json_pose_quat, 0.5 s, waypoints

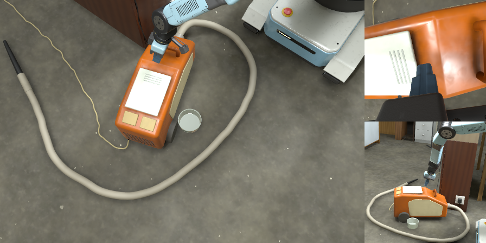R 813 -369 327, 29 -10 -95, -92 -31 -24, 0. Camera 1214 99 1502, -21 -20 -96, -60 80 -3
{"arm": {"position": [0.813, -0.369, 0.327], "rotation": [0.044, -0.796, 0.585, -0.147], "gripper": 0.000}}

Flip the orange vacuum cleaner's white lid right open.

{"arm": {"position": [0.823, -0.361, 0.301], "rotation": [-0.006, -0.804, 0.584, -0.114]}}
